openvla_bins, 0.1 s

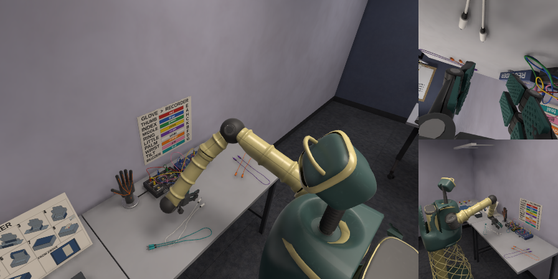R -100 304 1399, 44 -7 90, -87 -30 40, 50. Base. Camera 1152, 3 -82 -58

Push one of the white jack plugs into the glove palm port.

129 135 131 132 127 125 114 128 128 128
